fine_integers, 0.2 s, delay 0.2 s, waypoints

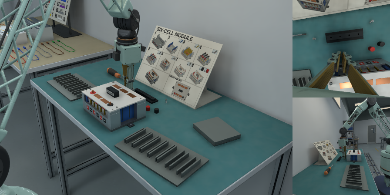R 369 -687 35, 0 0 -100, -97 23 0, 8. Camera -680 3 668, 71 -53 -46, -60 -80 0
36880,-68743,3514,19476,-24617,6,779

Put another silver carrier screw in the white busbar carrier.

36969,-68716,4511,19296,-24766,67,29
